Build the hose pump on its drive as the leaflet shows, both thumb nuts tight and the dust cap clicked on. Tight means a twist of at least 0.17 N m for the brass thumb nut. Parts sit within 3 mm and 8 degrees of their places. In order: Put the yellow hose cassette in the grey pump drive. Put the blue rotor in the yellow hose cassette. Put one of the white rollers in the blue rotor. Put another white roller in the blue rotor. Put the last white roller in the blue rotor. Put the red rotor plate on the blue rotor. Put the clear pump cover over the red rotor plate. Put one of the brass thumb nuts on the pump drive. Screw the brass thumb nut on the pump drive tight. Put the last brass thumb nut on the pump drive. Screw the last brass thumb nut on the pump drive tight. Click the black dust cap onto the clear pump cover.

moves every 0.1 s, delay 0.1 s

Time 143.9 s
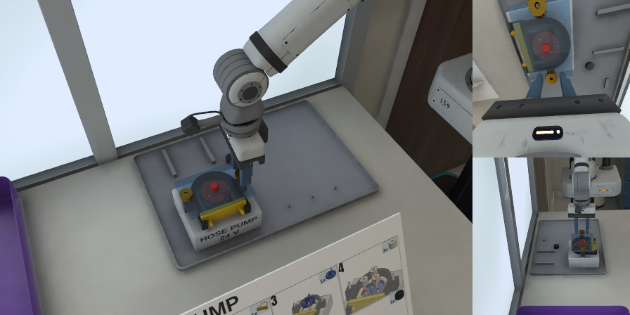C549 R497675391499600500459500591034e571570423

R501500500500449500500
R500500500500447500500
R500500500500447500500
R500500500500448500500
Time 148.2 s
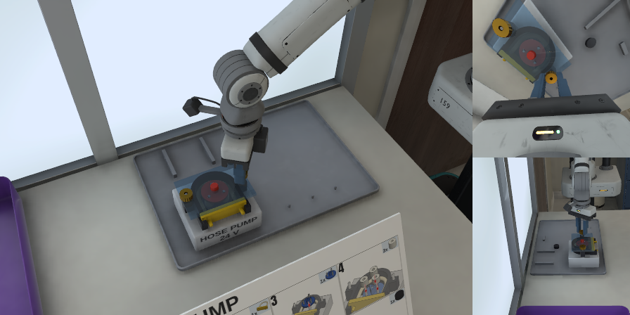C549 R497676391500600501531499595022e571570422

R499500500500558501500
R499500500500557500500
R499499500500557500500
R500499500500558500500
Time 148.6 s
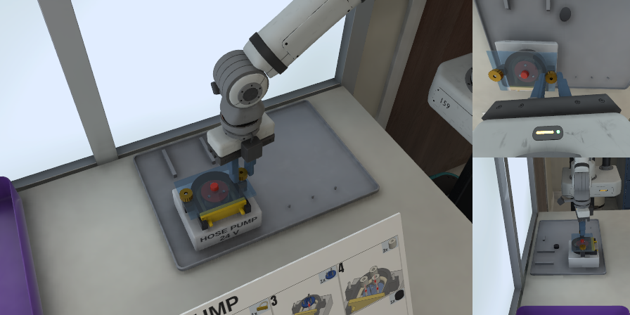C549 R497676392500600501590499543022e571570422

R500499501500558500500
R500499501500558500500
R500499500500557500500
R500499500500551500500
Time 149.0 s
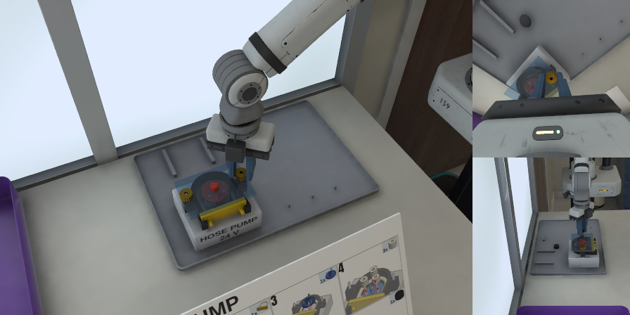C549 R497676392501600500593499464022e571570422

R501499500500542500514
R501499500500525500511
R501499500500510500500
hold
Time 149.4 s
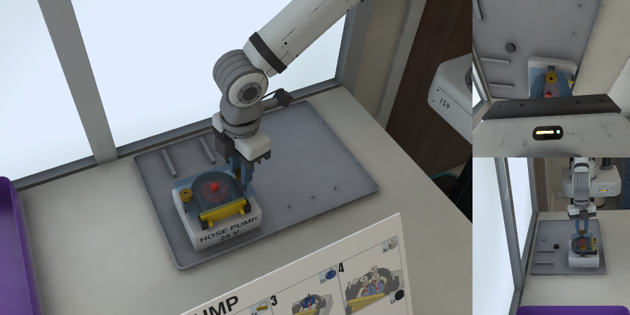C549 R497676392501600500558499419029e571570422

hold
hold
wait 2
R500501500
hold
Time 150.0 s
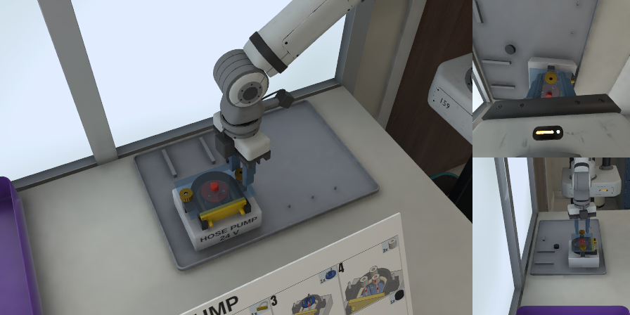C549 R497676392501600500557499418033e571570422

hold
hold
R500499500500484500500
R500500500500467500500
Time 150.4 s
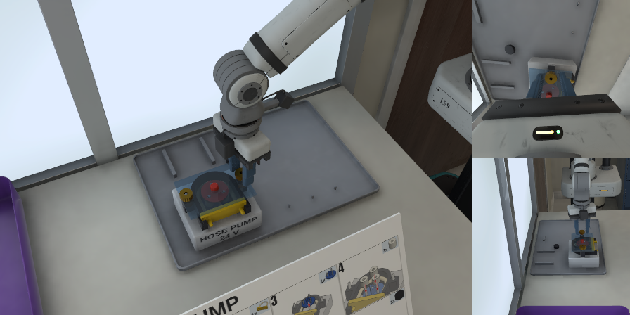C549 R497676392501600500558499419033e571570422

R500500501500454500500
R501500501500447500500
R501500500500443500500
R500500500500442500500
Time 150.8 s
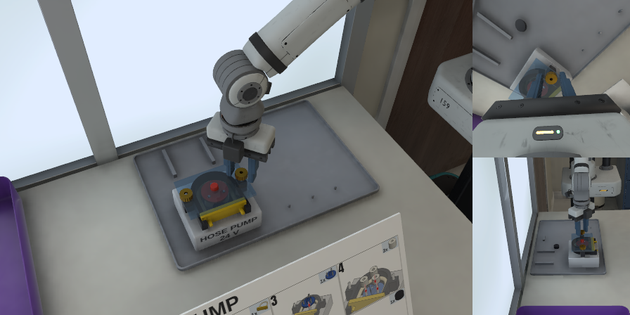C549 R497676392501600500596499472033e571570422

R500500500500442500500
R500500500500443500500
R500499500500443500500
R500500500500442500500
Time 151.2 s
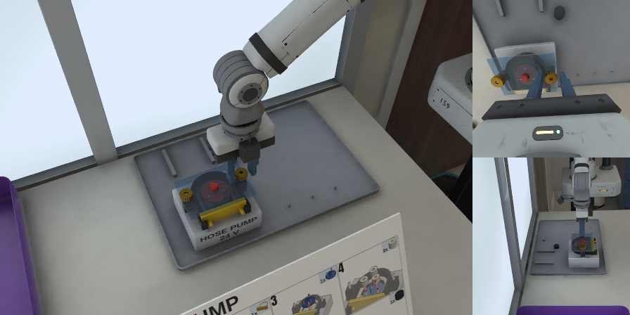C549 R497676392500600501586500550033e571570422

R500500501500442500500
R500500501500442500500
R500499500500442500500
R500500500500442500500
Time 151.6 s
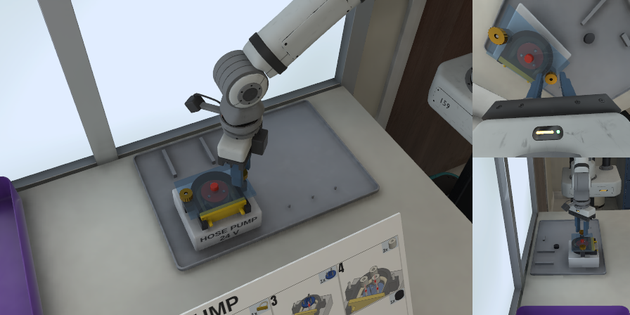C549 R497676392500600500522500598033e571570422

R500500500500443500500
R500500500500443500500
R500500500500442500500
R501500500500442500500
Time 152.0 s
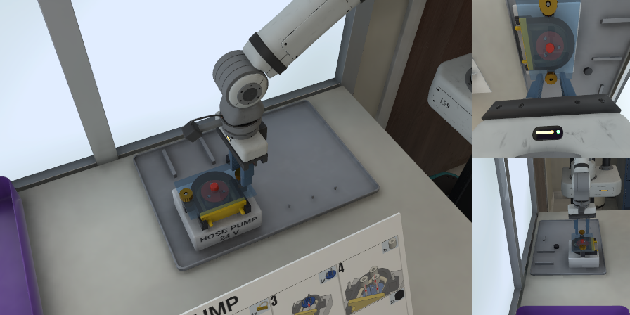C549 R497676391499600500445500583033e571570422

R501500500500442500500
R500499500500442500500
R500500500500442500500
R500500500500443500500
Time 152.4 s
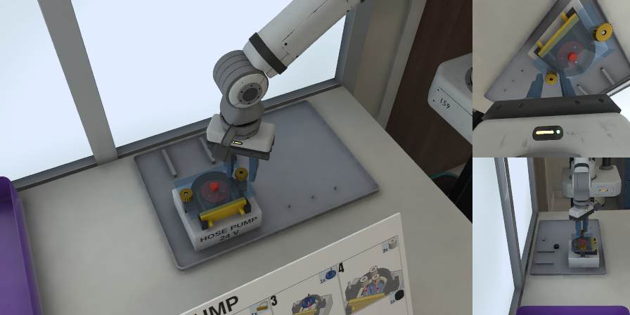C549 R498676392500600499401500516033e571570422

R500500500500443500500
R500500500500442500500
R501500500500442500500
R501500500500442500500
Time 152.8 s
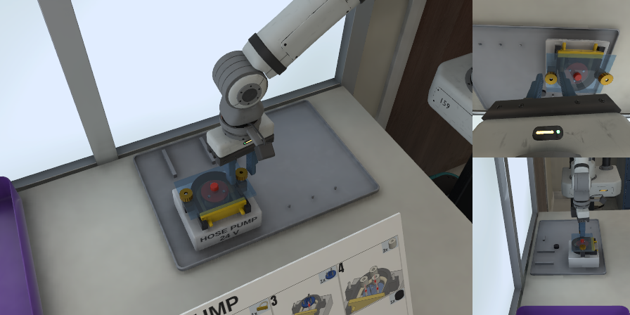C549 R498676392500600500420500440033e571570422

R500499500500442500500
R500499500499444500500
R500500500499449500500
R500500500500458500483
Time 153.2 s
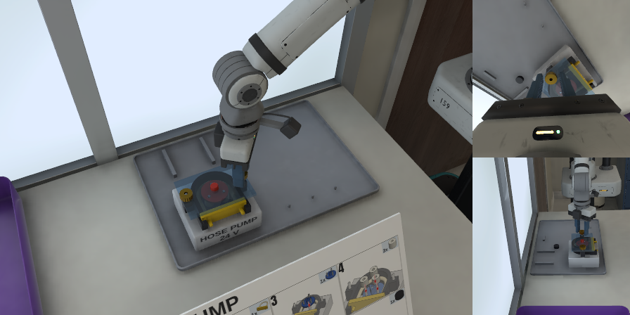C549 R498676392501600499488499401033e571570422

R500500500500475501500
R500500500500490500500
hold
hold
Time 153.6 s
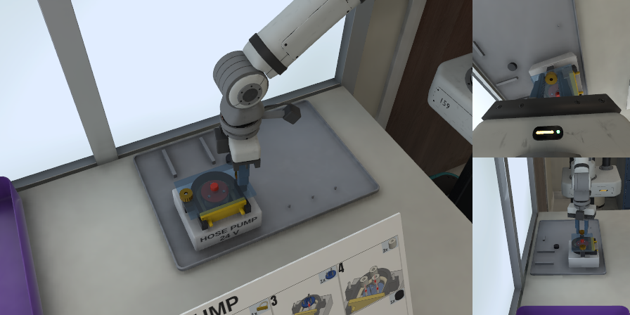C549 R498676392501600500519500402024e571570422

hold
hold
R500499500500501500490
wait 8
R500498500500515500500
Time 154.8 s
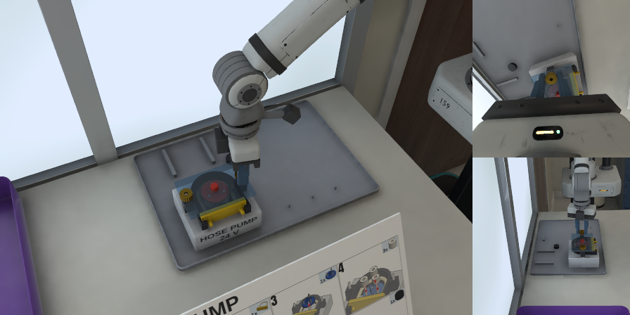C549 R498676392501600500518500402024e571570422

R500498500500532500500
R500498500500547500500
R500498500500554500500
R500498500500557500500
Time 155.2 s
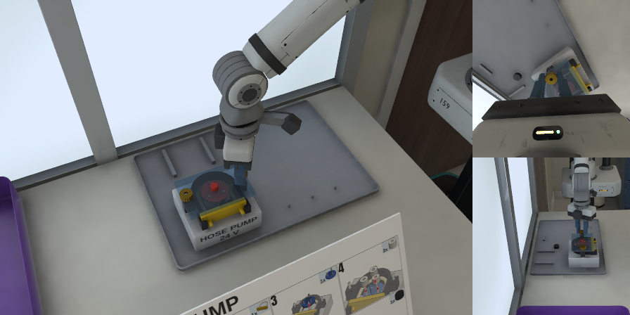C549 R498676392501600499480500402024e571570422

R500498500500557500500
R500498500500558500500
R500498500500558500500
R500498500500558500500
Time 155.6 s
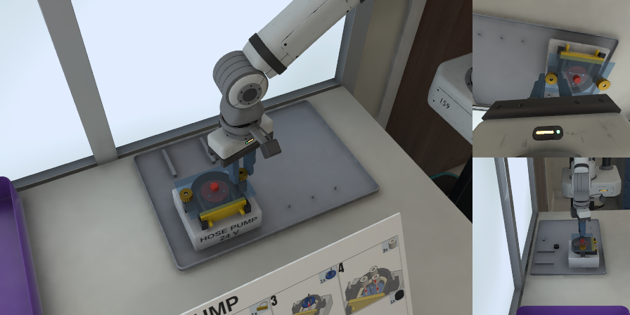C549 R498676392500600499415500447024e571570422

R500498500500558500500
R500498500500558500500
R500498500500557500500
R500498500500557500500
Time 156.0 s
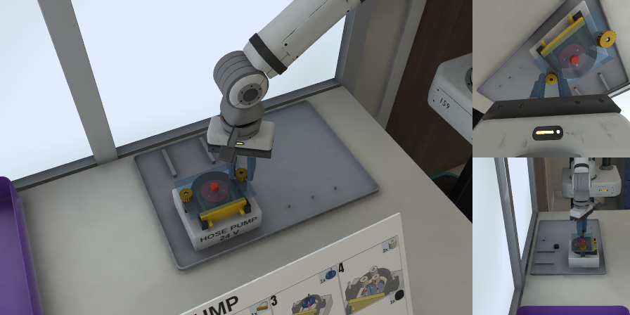C549 R498676391499600499403500525024e571570422

R500498500500558500500
R500498500500558500500
R500498500500558500500
R500498500500558500500
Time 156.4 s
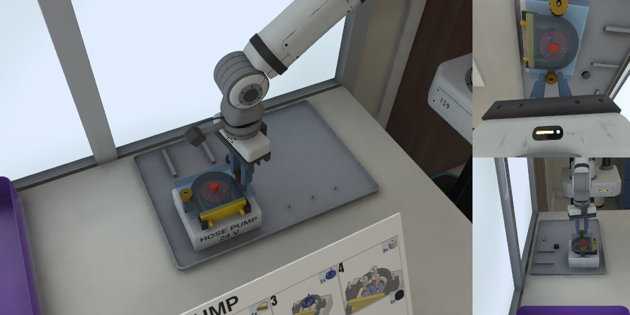C549 R497676391499600500452500588024e571570422

R500498500500558500500
R500498500500558500500
R500498500500558500500
R500498500500558500500
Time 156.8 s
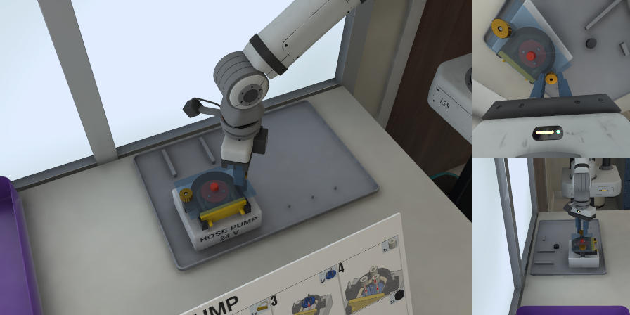C549 R497676391499600501531499595024e571570422

R500498500500558500500
R500498500499558500500
R500498500500557500500
R500498500500557500500
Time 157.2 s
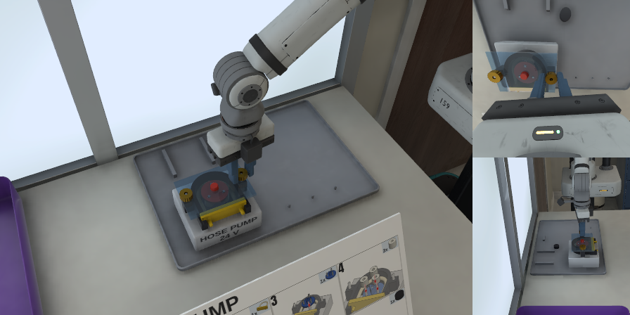C549 R497676392500600501590500543024e571570422

R500498500500558500500
R500498500500558500500
R500498500500557500500
R500498500500551500500
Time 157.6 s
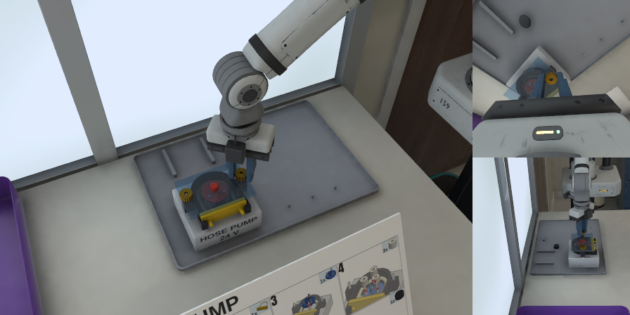C549 R497676392501600500593499464024e571570422

R500498500500542500514
R500498500500525500509
R500498500500510500500
R501499500500502500500
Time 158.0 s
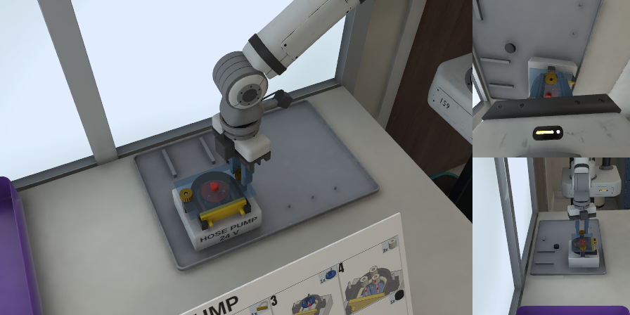C549 R497676392501600500558500419030e571570422

hold
hold
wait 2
R501501500
hold
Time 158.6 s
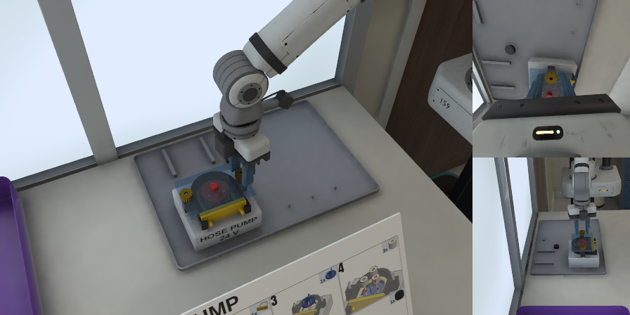C549 R497676392501600500557500418033e571570422

hold
hold
R500500501500484500500
R500500501500467500500
R500500500500453500500
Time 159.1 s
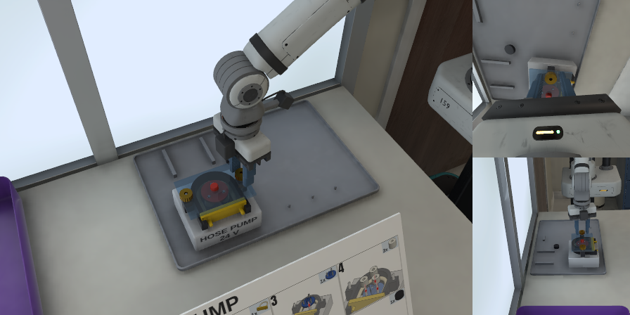C549 R497676392501600500562500422033e571570422

R500500500500447500500
R500500500500443500500
R500500500500442500500
R500500500500442500500
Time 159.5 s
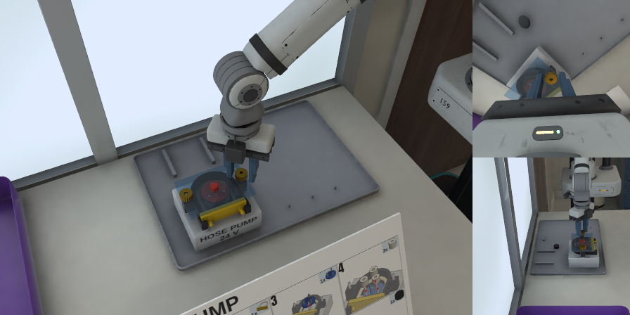C549 R497676392500600501598500482033e571570422

R500500500500443500500
R500500500500443500500
R500499500500442500500
R501499500500442500500
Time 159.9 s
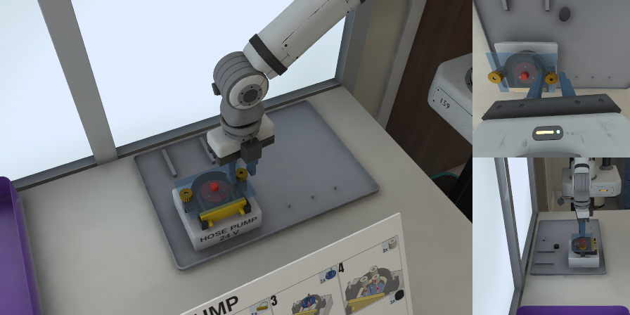C549 R497676392500600501581500559033e571570422

R501499500500442500500
R500500500500442500500
R500500500500442500500
R500500501500443500500
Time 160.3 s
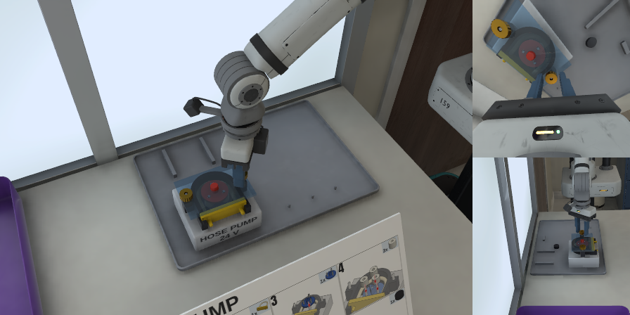C549 R497676391499600500512500599033e571570422

R500500501500443500500
R500500500500442500500
R500500500500442500500
R501500500500442500500
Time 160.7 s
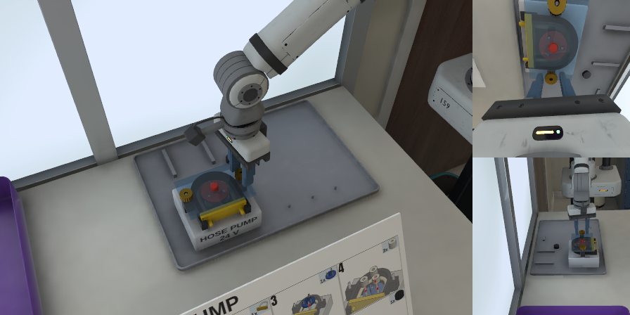C549 R497676391499600500436500577033e571570422

R501500500500442500500
R500500500500442500500
R500500500500442500500
R500500500500442500500
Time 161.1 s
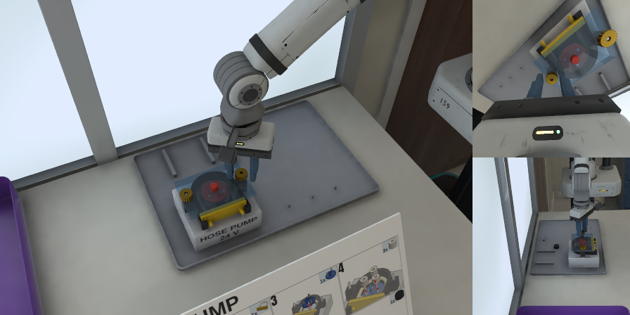C549 R498677392500600499400500506033e571570422

R500499500500442501500
R500499500500443501500
R500500500500443500500
R500500500500442500500
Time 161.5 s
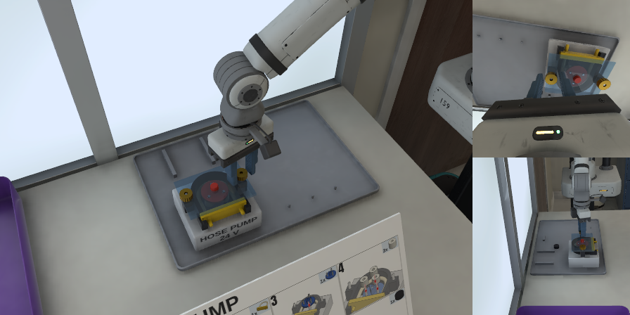C549 R498676392500600499427499432033e571570422

R500500500500443500500
R501499500500449500500
R500500500500458500483
R500500500500475500500
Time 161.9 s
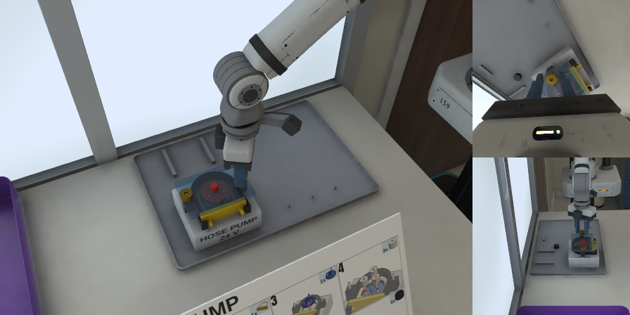C549 R498676392501600500496500400033e571570422

R500500500500490500500
hold
hold
hold
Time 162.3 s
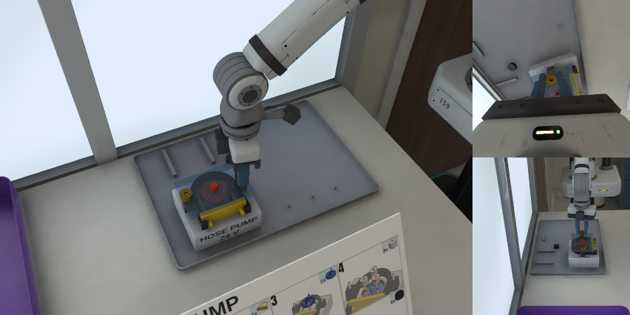C549 R498677392501600500519500402023e571570422

R500499500500516500500
R500499500500533500500
R500499500500547500500
R500499500500554500500
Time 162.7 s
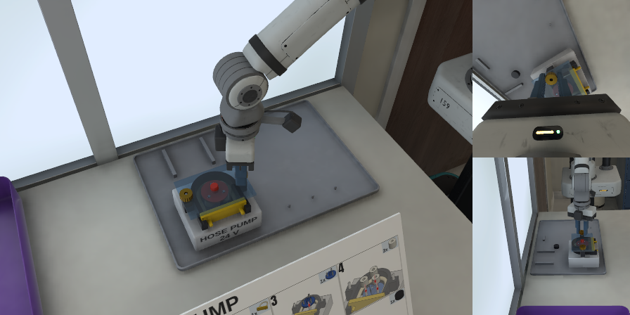C549 R498677392501600500489500401023e571570422

R500499500500557500500
R500499500500558500500
R500499500500558500500
R500499500500558500500
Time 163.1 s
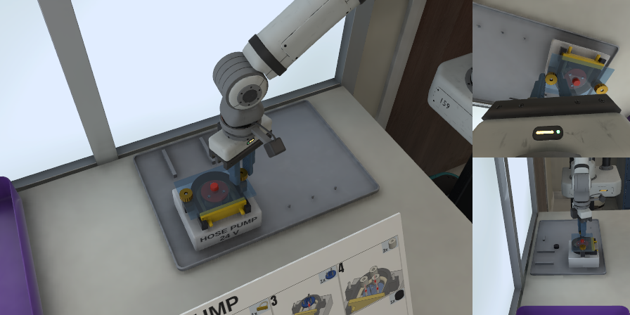C549 R498677392500600499421500439023e571570422

R500499500500558500500
R500499500500558500500
R500499500500557500500
R501499500500557500500
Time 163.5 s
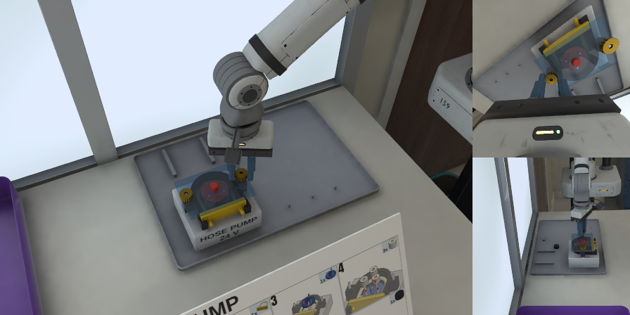C549 R498677391500600499401500515023e571570422

R501499500500558500500
R501499500500558500500
R501499500500558500500
R501499500500558500500
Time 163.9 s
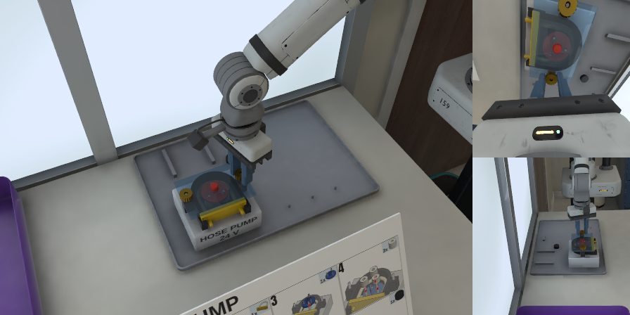C549 R497677391499600500443500582023e571570422

R501499500500558500500
R501499500500558499500
R501499500500558499500
R501499500500558500500
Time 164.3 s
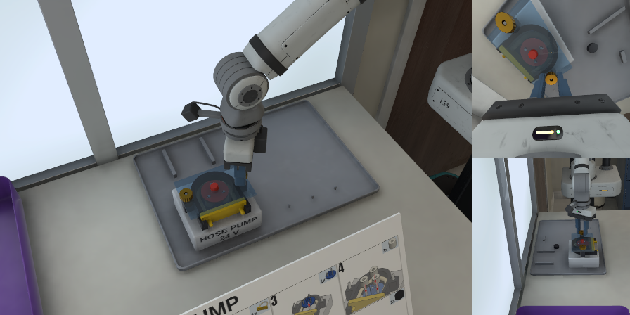C549 R497677391500600500521500598023e571570422

R501499500500558500500
R501499500500558500500
R501499500500558500500
R501499500500558500500
